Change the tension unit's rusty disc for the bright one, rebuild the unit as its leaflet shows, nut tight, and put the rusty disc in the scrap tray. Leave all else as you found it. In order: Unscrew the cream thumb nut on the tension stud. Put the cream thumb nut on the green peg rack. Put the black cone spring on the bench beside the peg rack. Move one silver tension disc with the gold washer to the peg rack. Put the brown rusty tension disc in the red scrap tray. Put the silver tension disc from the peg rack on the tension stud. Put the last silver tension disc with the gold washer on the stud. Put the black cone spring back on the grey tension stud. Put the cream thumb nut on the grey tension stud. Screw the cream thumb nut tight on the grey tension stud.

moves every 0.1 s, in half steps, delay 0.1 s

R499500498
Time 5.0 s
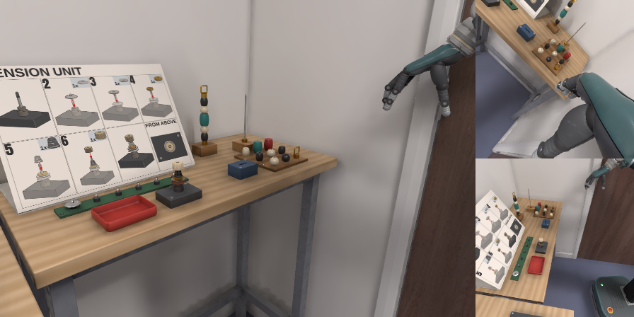C518 R598526433500600500418500557096t515488623i521606624m504606625r487607622l472604602e650502350

B503502500
B512506500
B525512500
B537517500
B547522500
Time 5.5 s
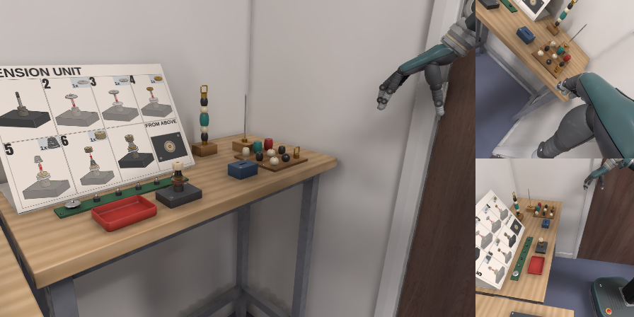C518 R592526433499600500418500557096t515488623i521606624m504606625r487607622l472604602e646502351

B554525499
B558527499
B557527499
B553525500
B547522499
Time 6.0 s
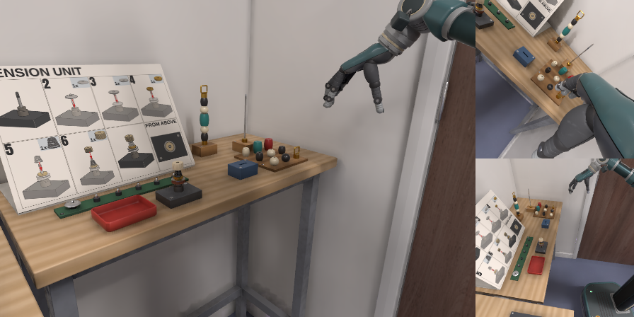C518 R562526439500600500418500557096t515488623i521606624m504606625r487607622l472604602e617502355

B538518499
R503498497 B527513499
B514507500
hold
hold
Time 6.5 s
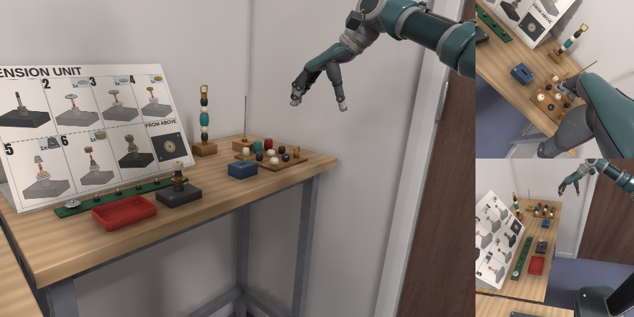C518 R545526442500600500418500557096t515488623i521606624m504606625r487607622l472604602e598502358

hold
hold
hold
hold
hold
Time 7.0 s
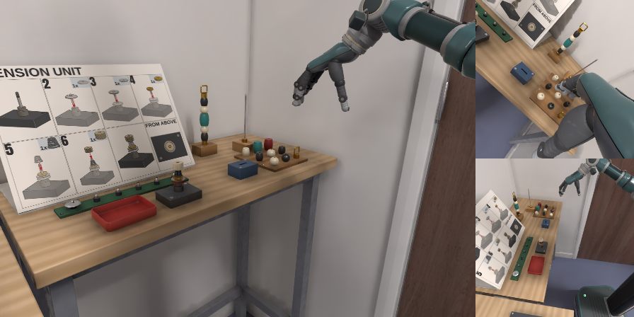C518 R546526441500600500418500557096t515488623i521606624m504606625r487607622l472604602e599502358

hold
hold
Rm500498500
Ri498500500m500481499r500489501l500498501
Ri496500500m500456485r500458494l502476507
Ri495500500m502444462r502436467l506446496
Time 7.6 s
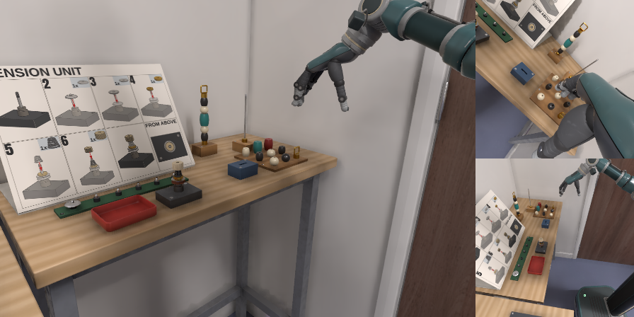C518 R546526441500600500418500557096t515488623i520606624m504595625r487600622l472603603e599502358

Rm502458456r503448447l507438468
Ri498500500m502481468r502475456l504461454
Rl502488462
Rm500499494
Ri500499500m500500495r500501495l501501494
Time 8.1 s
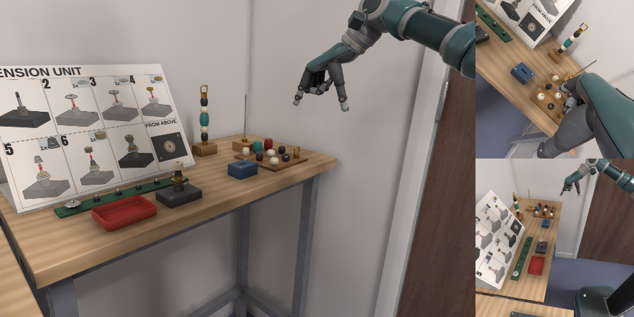C518 R546526441500600500418500557072t515488623i516605624m506543579r490539571l478539563e599502358

R495500497t500506501i499494501
R490498494t500511501i499489501l500500499
R479500491t500512501i500485501
R470502488500502500500t500513500i500486500
R458506485t500513500i500487500
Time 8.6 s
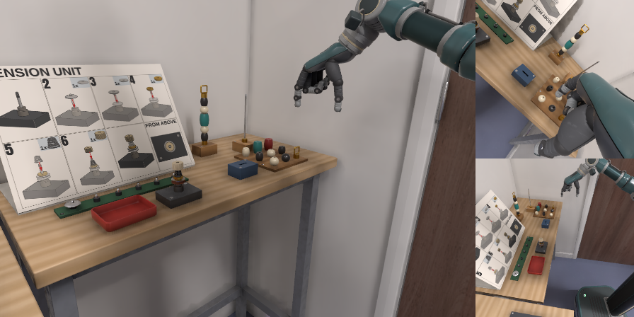C518 R544526440500600500418500557053t515499624i515591625m506543574r490540566l479539560e598503358

R450506483500504500500t500513500i500488500
R441508481500504500500t500513500i500489500
R433510477500504500500t500510500i500495500
R428512472500504500500t500503500i500496500
R423508470502506499500t500502500
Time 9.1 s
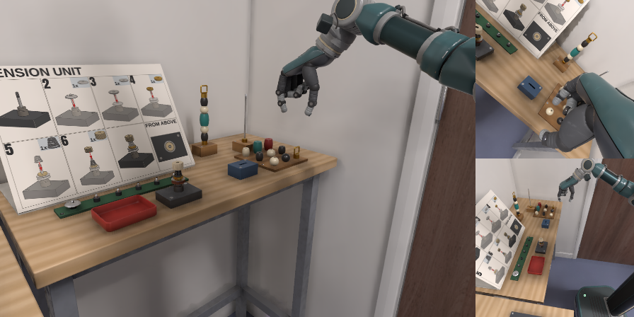C518 R530529436500600499420501560027t515517624i515576625m506543574r490540566l479539560e593506358

R421510468502506499500i500496500
R418512465500506500500t500511498i501488498m500500498r500500498l500500498e448524492
R415512463t500502500i500498500m500501500r500500499l501500500
R413508464500506500500i500503500m500500501
R411506464500506500500t500496501i499507501r500500501l500500501
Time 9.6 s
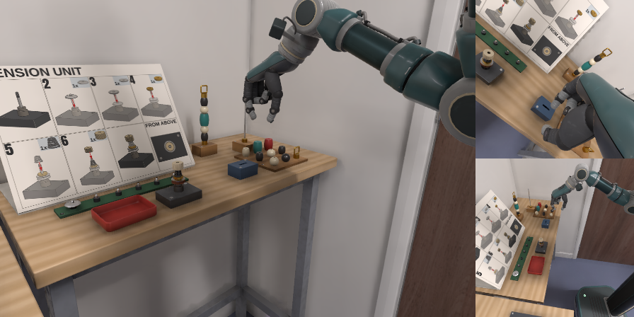C518 R510531428500600500423501563019t515523624i516569625m506544573r490540565l479539559e581512357

R409508463501506502500
R411510463501506502500e446514499
R413512464500506500500e458508507
R418510467500506500500e467504522
R418510467e467502524
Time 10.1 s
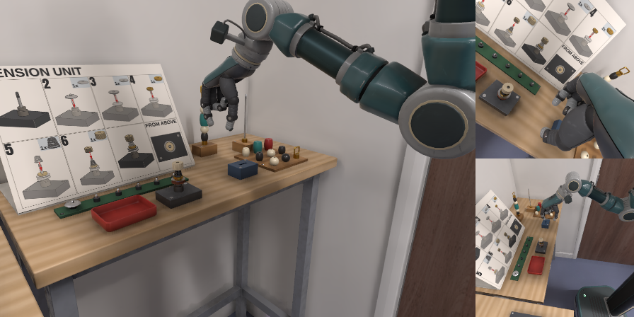C518 R487534419500600499426501568024t515520624i515574625m506543574r490540566l478539559e567516356

R425514469502504499500e470500525
R432518473500504500500e473498524
R446528478501506502500
R462538482501504502500e488502503
R477542486e505498511
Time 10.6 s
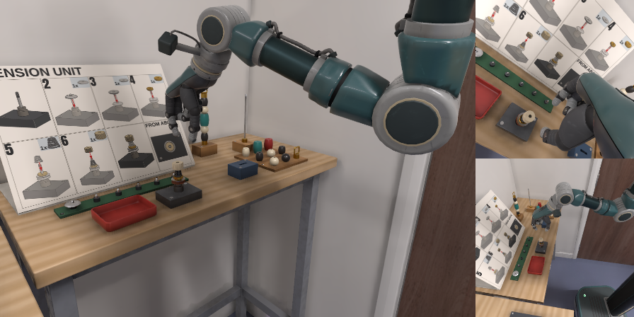C518 R471539413500600500429500571024t515520624i515574625m506543574r490540566l478539559e559516361

R490538493500502500500e513496515
R495530495
R496522495500502500500
R499510496
hold
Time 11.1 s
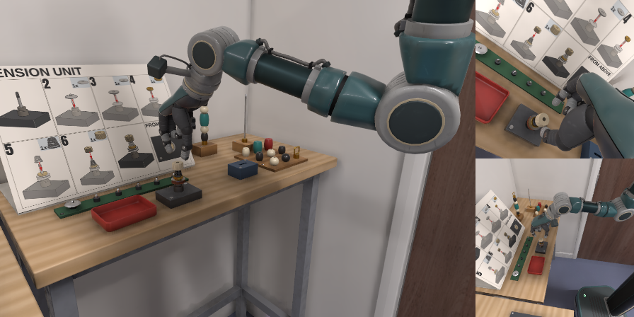C518 R468547412500600500430501572024t515520624i515574625m506543574r490540566l478539559e560516362

hold
hold
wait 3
R500498494
hold
hold
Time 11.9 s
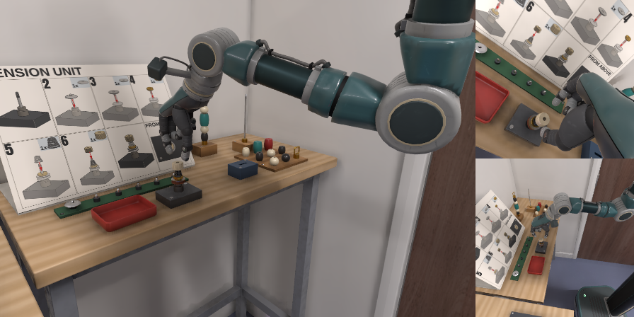C518 R468547412500600500430500572024t515520624i515574625m506543574r490540566l478539559e560516362

hold
R501502496t500503500i500497500
R501506496t500506499i500495499m500500499r500500499
R501514496t500502500i500498500m500501500r500501500
R501520498t500506499i500494499m500500499r500500499
R501522496t501511498i501489498m500500497r500500497l501500497
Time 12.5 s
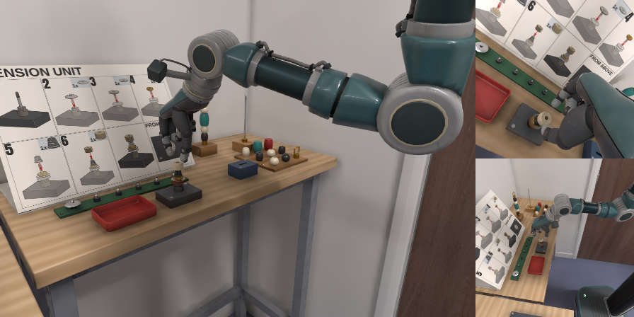C518 R468549411500600500430501572019t515524624i515571625m506543574r490540566l478539559e560516361

R501520496t500499500i500500501m500500501r500500501l501500500
R501516496i500504501r500500501
R501510498t499492501m500500502l500500502
R502504499
hold
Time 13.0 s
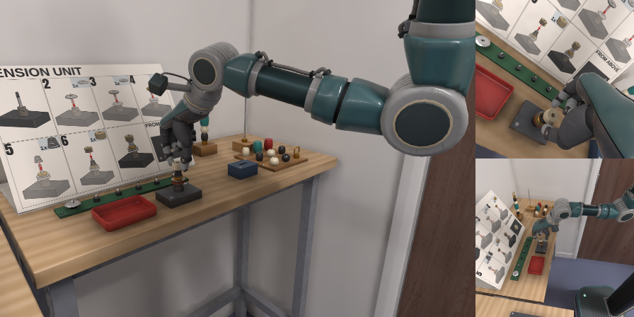C518 R468554411500600500430501572019t515524624i516571625m506543574r490540566l479539559e561516360

hold
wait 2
Rt500505500i499495500
hold
Ri499495500
Rt500504500i500494500
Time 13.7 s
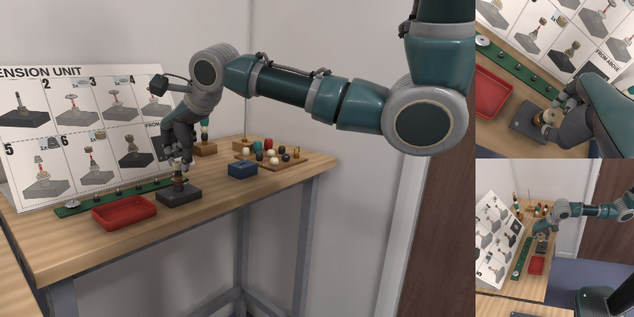C518 R468554411500600500430501572016t515525624i515568626m506543574r490540566l479539560e561516360

Ri501494500
Rt500503500i501494500
Rt500503500i500499499
R501500496t500501500i500496499
Rt501504499i501492498m500500499r500500499l500500499
Rt501508498i502488497m500500497r500500497l501500497
Rt501510497i502486496
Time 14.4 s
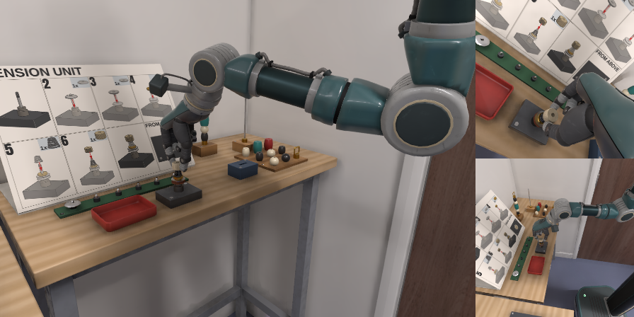C518 R468554411500600500430500572009t515529624i515563626m506543574r490540566l479539560e561516360

Rm500500497r500500497
Rm500500497r500500497l501500497
Rm500500497
Rm500500497r500500497
Rm500500497r500500497l500500498
R499498498
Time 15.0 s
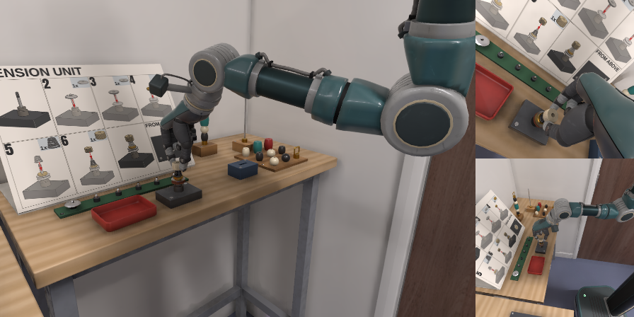C518 R468554411500600500430500572008t515530624i515562626m506544568r490540561l479539555e561516360

Rm500500497r500501497l500501498
hold
hold
Rm500501498r499501499l500501499
hold
hold
Rr500502499l500501499
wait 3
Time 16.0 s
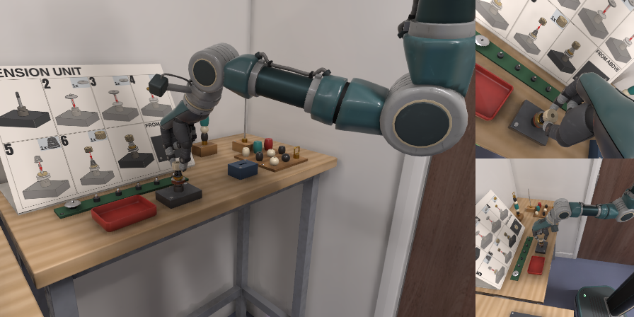C518 R468554411500600500430500572009t515529624i515561626m507545563r490543556l478542551e561516360

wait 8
R501500496501494502500
R501500496501482502500
R501498498500470500500
R501498498500466500500
R501498498500466500500
R501500496500466500500
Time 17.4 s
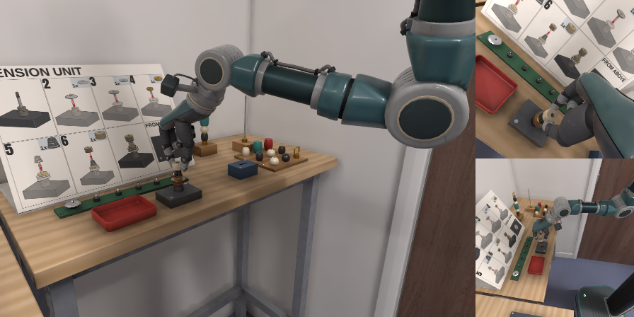C518 R468554411500600500419500559009t516529624i515561626m507545563r490543556l478542551e564514366

R501500498500466500500
R501498498500466500500
R501498498500468500500
R501498498500468500500
R501498498500466500500
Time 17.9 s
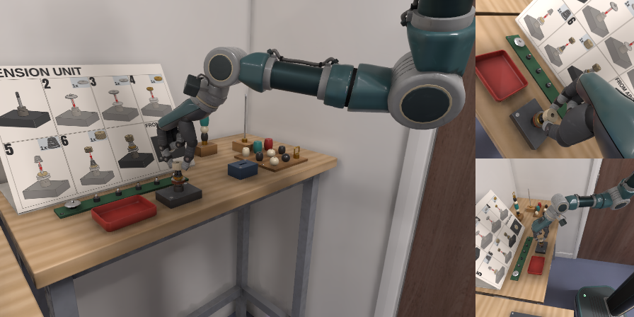C518 R468554411500600500406500533009t516529624i515561626m507545563r490543556l478542551e569509377

R499498498500466500500
R499500498500466500500
R501498498500466500500
R501498498500466500500
R501498498500468500500
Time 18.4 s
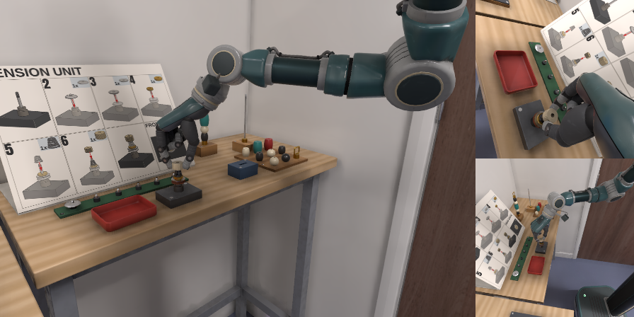C518 R468554411500600500400500505009t516529624i515561626m507545563r490543556l478542551e570504387

R501498498500468500500
R499498498500466500500
R499498498500472500500
hold
Rt499510497
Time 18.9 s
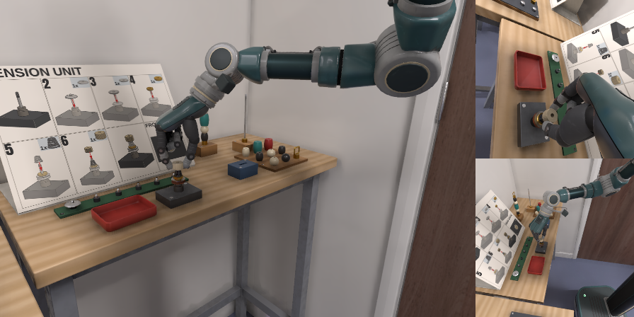C518 R468554411500600500403500477009t516529624i515561626m507545563r490543556l478542551e568500394

hold
hold
R501500498500486500500
R501500498500460500500
R499500498500440500500
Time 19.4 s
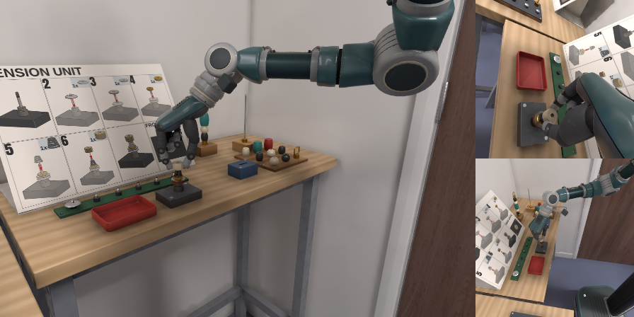C518 R468554411500600500404500473009t516529624i515561626m507545563r490543556l478542551e568499394

R499498498499430498500
R501498498499426498500
R501498498500424500500
R501498498500422500500
R501498498500420500500
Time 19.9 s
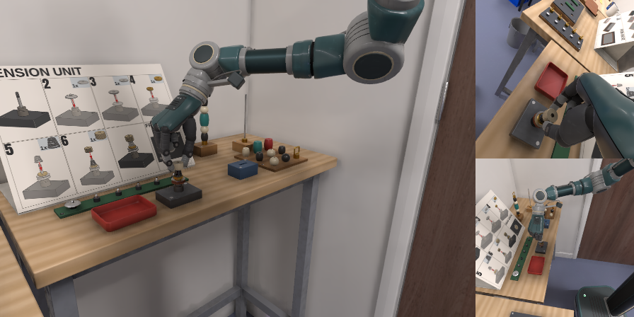C518 R468554411500600500434500425009t515529624i515561626m507545563r490543556l478542551e556495402

R501498498500420500500
R501498498500420500500
R501498498502420499500
R501498498501420498500
R501498498501422498500
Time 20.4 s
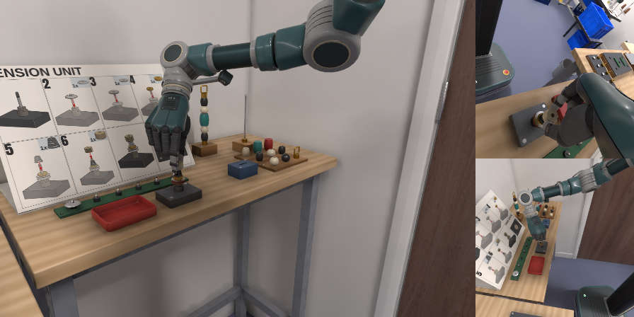C518 R468554411499600500496500400009t515529624i515561626m507545563r490543556l478542551e538490405

R501498498501422498500
R501498498502420499500
R501498498502420499500
R501498498502420499500
R501498498502422499500
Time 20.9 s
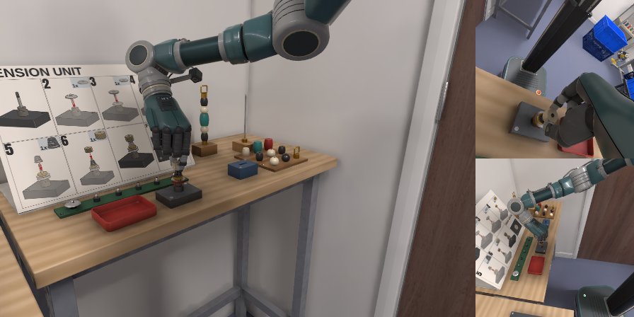C518 R468554411499600500560500420009t515529624i515561626m507545563r490543556l478542551e525486405

R501498498502428499500
R501498498499454498500
hold
hold
hold
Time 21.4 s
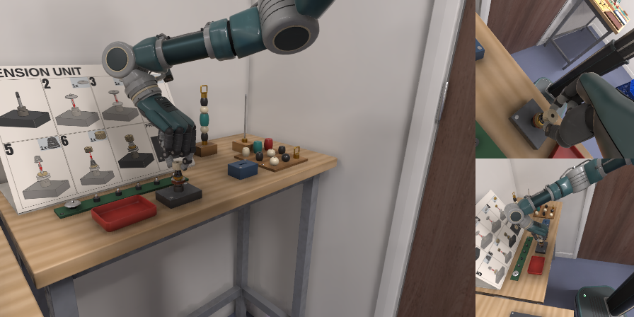C518 R469554411500600499590500456009t515529624i515561626m507545563r490543556l478542551e520484404

hold
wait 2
R501496498e498490507
hold
R501496498
R501498498
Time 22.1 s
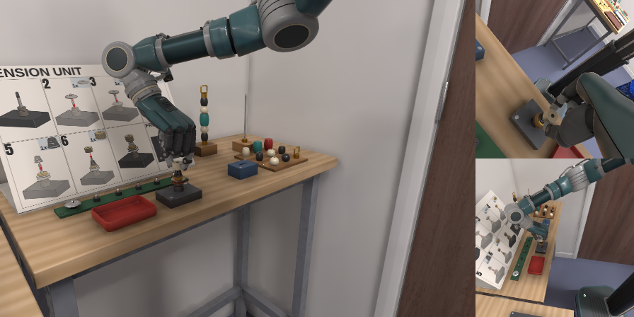C518 R469553411500600500590500456009t515529624i515561626m507545563r490543556l478542551e520483405

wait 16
Rt501507499i501492498
Rt500502500i500498500
Rt500499500i500501500
Rt500499500i500501500
Rt500498499i500502499
Rt500498500i500502500
hold
Ri500504500m500500502r500499502l500499501
Rt501501500m500499505r500497503l501497503
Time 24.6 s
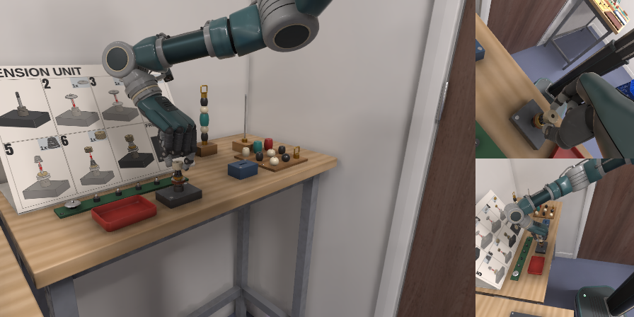C518 R469553411500600500590500456014t514525624i515565626m507545563r490543556l478542551e520483405

Rm500499504r500498506l500499504
Rm500499507r500499504l500499503
Rr500500503l500499506
Rm500500505r500500502
Ri500499500r500500502
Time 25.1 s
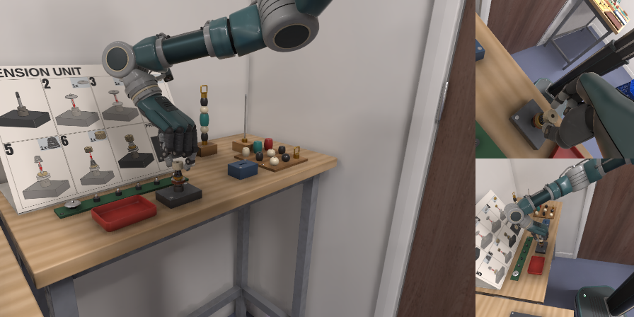C518 R469553411500600500590500456014t515526624i515568626m507543571r490540562l478539557e520483405

Rm500500502r500500502
Rr500500502
Rr500500502
Rr500500502
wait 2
R501500496500506500500
R501500498500528500500
R499500498500552500500
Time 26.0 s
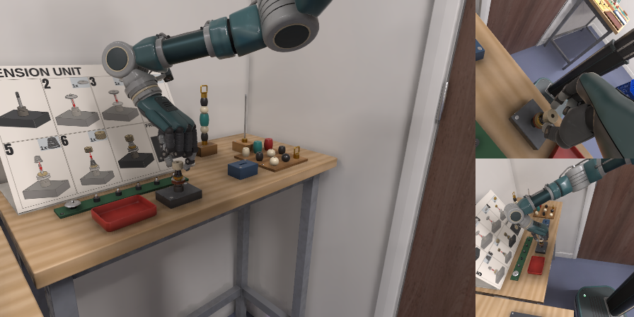C518 R469553411500600500589500455014t515526624i515567626m507543574r490540566l478539559e520483405

R500498500500566500500
R502498499500568500500
R502498499500566500500
R501500498501566502500
R501498496501566502500
